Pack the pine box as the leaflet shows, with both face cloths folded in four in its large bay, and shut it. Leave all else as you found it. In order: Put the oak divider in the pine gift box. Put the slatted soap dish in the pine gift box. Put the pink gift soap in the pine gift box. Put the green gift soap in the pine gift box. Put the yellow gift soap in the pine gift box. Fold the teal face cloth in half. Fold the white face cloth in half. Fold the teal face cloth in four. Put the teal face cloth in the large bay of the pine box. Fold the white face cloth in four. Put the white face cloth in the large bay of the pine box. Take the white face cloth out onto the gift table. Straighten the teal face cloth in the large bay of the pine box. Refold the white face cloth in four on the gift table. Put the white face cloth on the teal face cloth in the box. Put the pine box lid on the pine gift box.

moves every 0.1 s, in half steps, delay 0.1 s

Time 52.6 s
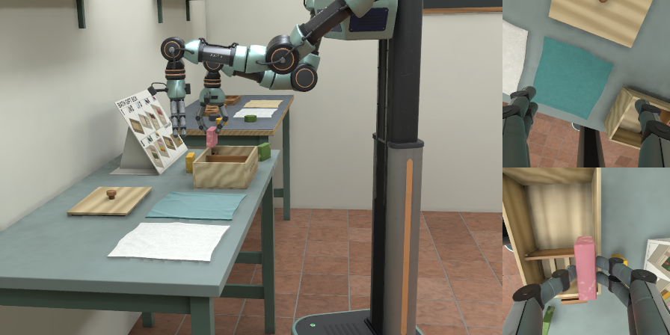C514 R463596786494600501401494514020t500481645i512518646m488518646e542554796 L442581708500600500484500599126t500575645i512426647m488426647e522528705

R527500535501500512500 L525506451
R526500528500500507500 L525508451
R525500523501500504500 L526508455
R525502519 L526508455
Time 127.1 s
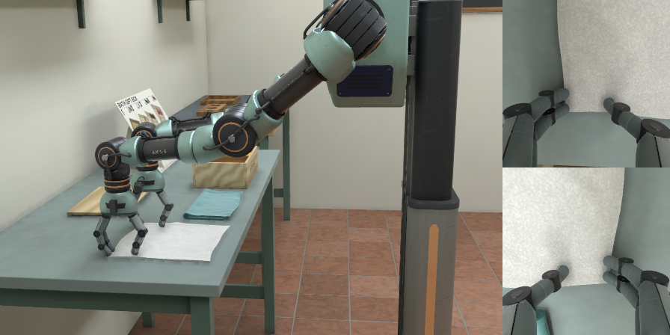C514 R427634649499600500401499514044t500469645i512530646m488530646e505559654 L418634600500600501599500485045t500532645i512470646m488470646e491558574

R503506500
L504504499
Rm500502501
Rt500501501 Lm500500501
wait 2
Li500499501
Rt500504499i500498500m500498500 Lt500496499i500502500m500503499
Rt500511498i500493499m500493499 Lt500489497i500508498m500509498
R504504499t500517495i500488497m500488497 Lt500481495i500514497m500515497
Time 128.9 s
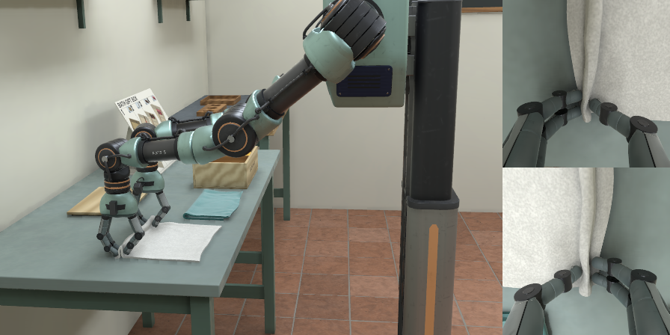C514 R427634649499600500401499514012t500486643i512515644m488515644e505559654 L418635600500600501599500485008t500513642i512487644m488488644e491558574

Lt500504502i500497502m500497502
R504508499t500497501i500502501m500502501 Li500496502m500496502
Rt500495501i500504501m500505501 Lt500507502i500494502m500494502
R506506501t500492502i500507502m500507502 Lt500509502i500492502m500491502
Rt500492502i500508502m500508502 Lt500509502i500491502m500490502
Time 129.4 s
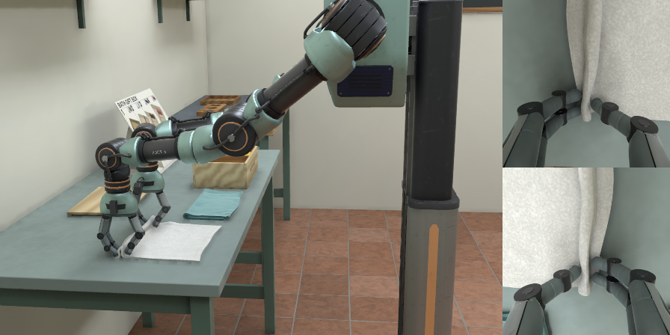C514 R427634649499600500401499514014t500484644i512515645m488515645e505559654 L418635600500600501599501485013t500516643i512485645m488486645e491558574

Rt500492502i500508502m500508502 L504506499t500508502i500491502m500490502
Rt500493502i500507502m500508502 L504506499t500508502i500492502m500491502
R504506499t500493502i500507502m500508502 Lt500507502i500493502m500492502
Ri500507502 L504506499t500507502i500493502m500493502
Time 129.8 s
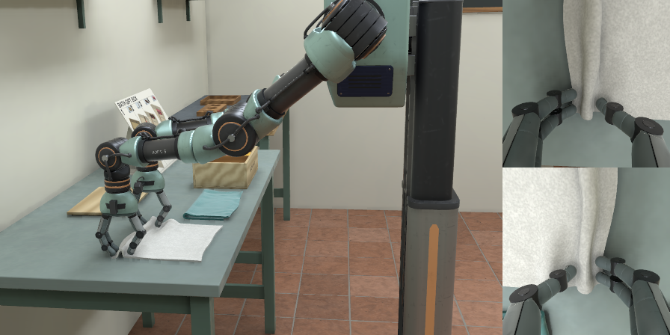C514 R427634649499600500401499514026t500478645i512521646m488521646e505559654 L418634600500600501599501486026t500522645i512479646m488479646e491558574

Rt500501500i500499500m500499500 L504506499t500499500i500500501m500500501
Rt500508498i500494499m500494499 L504506499t500489497i500508498m500508498
R504506499t500514495i500489497m500489497 Lt500481494i500514496m500514496
Rt500516494i500487496m500487496 L504504499t500480492i500516495m500516495
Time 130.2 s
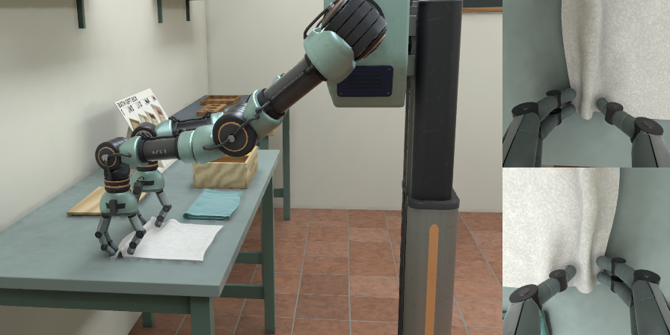C514 R427634649499600500401499514023t500480644i512520646m488520646e505559654 L418634600500600501599501485021t500518644i512481645m488481645e491558574

Rt500516494i500486496m500487496 L504502499t500485494i500513496m500513496
Rt500509497i500491498 L504502499t500493498i500507499m500507499
R506502501t500503500i500496500m500496500 Lt500498501i500503501m500503501
Rt500500501i500499500m500499501 L506502498t500501502i500500501m500501501
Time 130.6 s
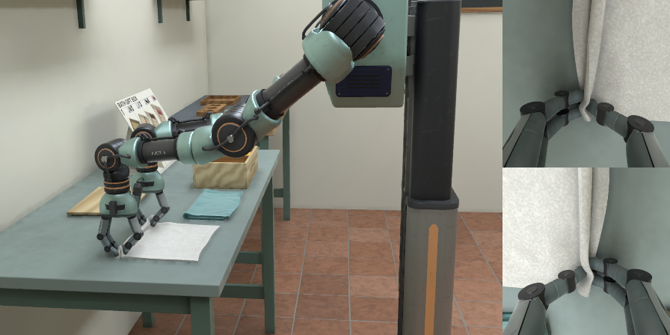C514 R427634649499600500401499514001t500492641i512510643m488510643e505559654 L417635600500600501599500485001t500508641i512490643m488490643e491558574

R504504499t500498502i500500501m500500501 Lt500502502i500500501m500500501
Rt500497502i500501501m500501501 Lt500502502i500499501m500499501
R506506501i500502502m500502502 L504506499t500503502
Rt500496502i500503502m500503502 Lt500503502i500498502m500498502
Lt500504502
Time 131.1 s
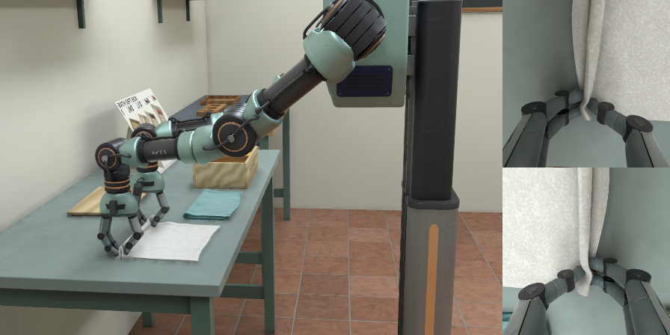C514 R427634649499600500401499514003t500490642i512510644m488510644e505559654 L418635600500600501599501485003t500509643i512490644m488490644e491558574

Rt500496502i500504502m500504502 L504506499t500505502i500497502m500497502
R503506500t500497501i500502501m500502501 Lt500502501i500498501m500498501
Rt500503500i500498500m500498500 L504506499t500498500i500501500m500501500
Rt500508497i500495498m500495498 Lt500497500
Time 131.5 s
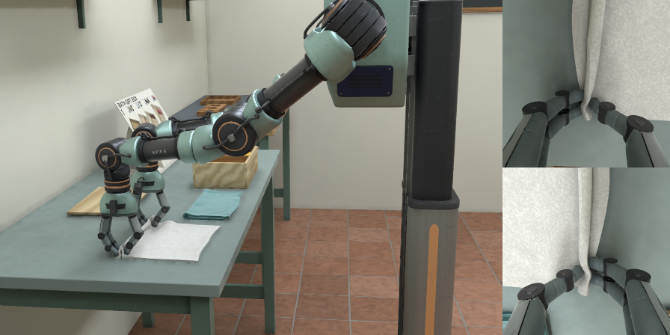C514 R427634649499600500401499514005t500488643i512510645m488510645e505559654 L418635600500600501599501485005t500511644i512490645m488489645e491558574

Rt500509497i500494498m500494498 L504504499
Rt500513494i500490496m500490496 Lt500493497i500505498m500505498
Rt500514493i500489496m500489496 Lt500487494i500510496m500510496
Ri500489496m500489496 Lt500484492i500512495m500512495
Rt500514493i500489496m500489496 L504504499i500512495m500512495
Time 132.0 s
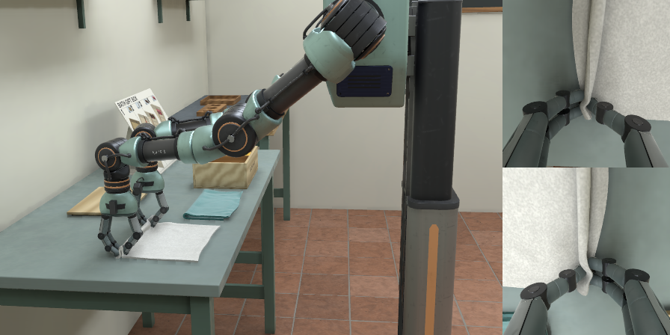C514 R427634649499600500401499514000t500492643i512508644m488508644e505559654 L418635600500600501599500486000t500508643i512491645m488491645e491558574

Lt500485492i500512495m500512495
Ri500488496
L504506499
Ri500488495m500489495
Rt500515493
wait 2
R507498500499500498500m500488495 L506498498
R509490498496500498500t500515492 L506490498502498499500
R510482500492500499500i500488495 L509480498503498498500m500512495
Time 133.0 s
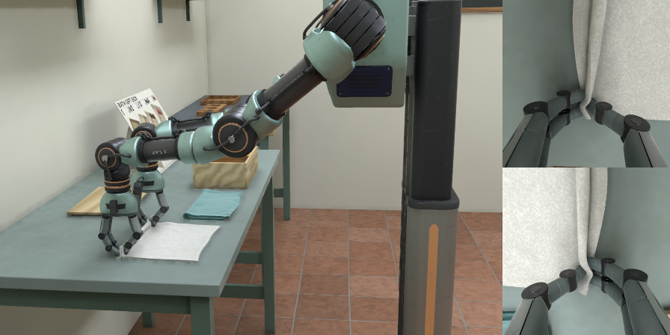C514 R427634649499600499401500514000t500492643i512508645m488508644e505559654 L418634600500600501599500486000t500507643i512491645m488491645e491558574

R511474502490500500500 L512470499506500498500i500512495
R517470499487500500500 L516468498510500497500
R520472497486500501500 L518470497512500499500t500485492m500512495
R522474499486500501500 L519474495513500497500
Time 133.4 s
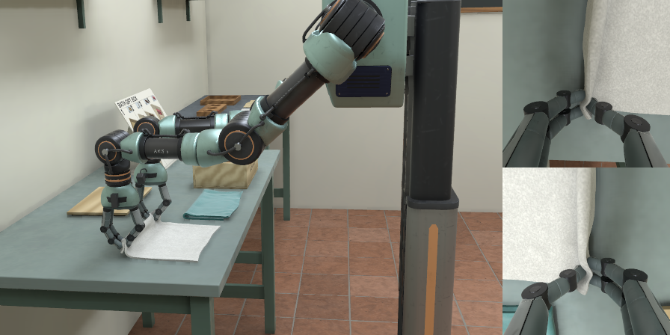C514 R429629649500600491401501514000t500492643i512508645m488508644e508563654 L420629600502600507599499486000t500507643i512492645m488491645e495562573

R521474501484500502500 L521478494515500496500
R521478501482500503500 L522480493516500498500i500512495
R524482499484500502500 L525480493516500498500
R526484498484500502500i500487494 L526480495516500498500
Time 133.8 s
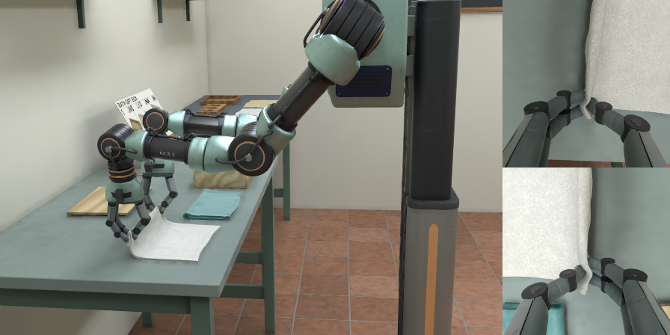C514 R434624649498598479401500514000t500492643i512508645m488507644e514568656 L424624599503598518599499486000t500507643i512492645m488491645e499567570

R526484498484500502500 L528482494516500498500m500512495
R527486499484500502500 L530484493513500497500
R528488501486500501500m500488495 L528486494513500497500
R530490500487500500500 L531490494513500497500
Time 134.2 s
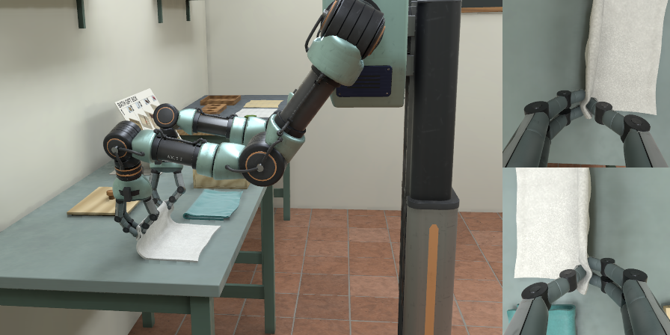C514 R439621648496595468401500514000t500492643i512508645m488507644e520573659 L430621598505596528599499486000t500508643i512492645m488492645e505572566

R529492498488500501500 L530494493512500499500
R528496497491500502500t500516492 L530498493509500498500
R529500495493500500500 L530502493508500497500
R529506495493500500500 L530508493508500497500
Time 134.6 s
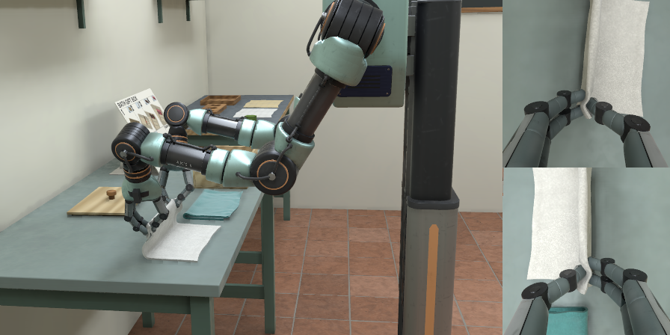C514 R445620647495592461401501514000t500492643i512508645m488507644e525576660 L436620597506593536599499486000t500508643i512492645m488492644e510576562

R528510497493500500500 L528510494507500500500
R525512496 L528512494
R526514498 L529516495
R523516497498500501500 L526518498
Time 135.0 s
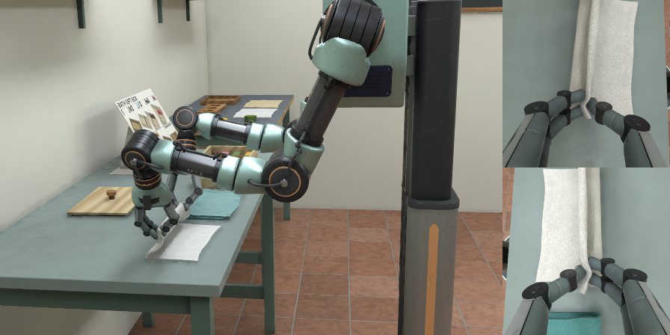C514 R450622646495590457401501514000t500492643i512508645m488507645e531579661 L442622596506592540599499486000t500508643i512492645m488492644e516579560

R522518499 L524520499
R520520497 L522522499
R518522497 L518522497
R515518496 L513516497
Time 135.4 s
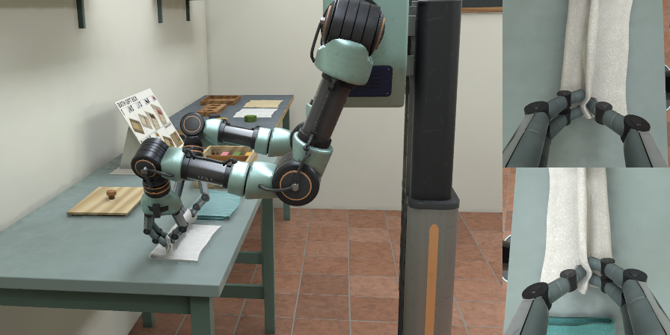C514 R455627646494590457401501514000t500492643i512508645m488507645e536581660 L447627596506592539599499486000t500508643i512492645m488492644e521581560

R512512499 L508510497
R506504501 Lt500484492
hold
hold
